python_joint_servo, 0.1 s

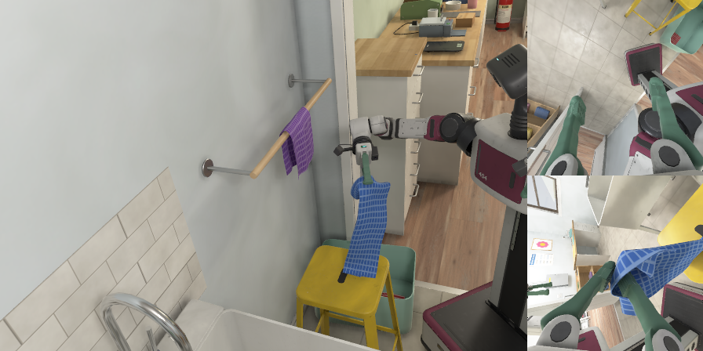R joints 26 68 132 104 -58 -100, 443 -176 996, 36 82 -44, -19 -40 -90, 2. L joints 16 147 99 -32 98 -170, 270 288 1138, 0 0 -100, 0 -100 0, 100. Torso joints 613. Camera 1024 827 1799, -21 -82 -54, -93 34 -15
right.servo_j([0.452, 1.191, 2.305, 1.823, -1.018, -1.743])
right.gripper.move(0.002)
left.servo_j([0.286, 2.559, 1.731, -0.552, 1.705, -2.968])
left.gripper.move(0.100)
torso.move(0.613)

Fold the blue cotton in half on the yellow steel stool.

right.servo_j([0.591, 0.991, 2.241, 1.769, -1.151, -1.712])
right.gripper.move(0.000)
left.servo_j([0.286, 2.557, 1.731, -0.552, 1.707, -2.968])
